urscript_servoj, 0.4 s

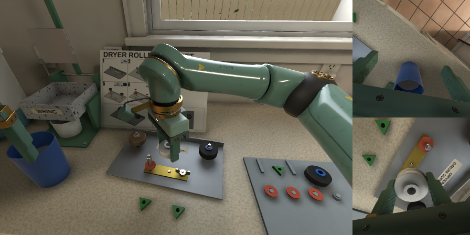R joints 102 29 -81 105 -129 124 -70, 461 -99 1009, -1 -1 -100, 97 24 -1, 50. L joints 132 47 -94 113 160 -123 110, 417 201 1125, 0 0 -100, 0 100 0, 110. Torso joints 275. Base. Head -18 36. Camera 176 -27 1325, 77 -25 -59, -31 -95 0
servoj([1.7849, 0.5037, -1.4098, 1.8398, -2.2460, 2.1711, -1.2272]) # right
rq_move(139) # right
servoj([2.3021, 0.8243, -1.6426, 1.9701, 2.7964, -2.1504, 1.9189]) # left
rq_move(0) # left
set_torso([0.275])
set_base([0.000, 0.000, 0.0000])
set_head([-0.3154, 0.6295])

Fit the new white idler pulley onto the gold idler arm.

servoj([1.7736, 0.3294, -1.4340, 1.6382, -2.2677, 2.1239, -1.3465]) # right
rq_move(162) # right
servoj([2.2993, 0.8242, -1.6420, 1.9711, 2.7938, -2.1480, 1.9184]) # left
